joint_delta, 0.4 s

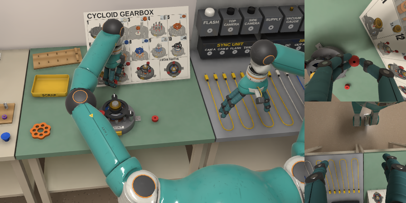R joints 139 66 -47 117 131 -115 7, 346 -136 205, 0 0 -100, 0 100 0, 126, tips 0 -75 146, 12 74 147, -12 74 147. L joints 132 62 -77 61 -80 105 -4, 640 270 95, -2 2 -100, 84 -55 -3, 16, tips 0 17 145, 12 -16 147, -12 -16 146. Torso joints 280. Base. Camera -418 302 1081, 68 -12 -72, -13 -99 4

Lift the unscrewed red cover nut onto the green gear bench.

R501500500499501499500500 L480509492537489465027485t500483493i500512495m500511496 T499
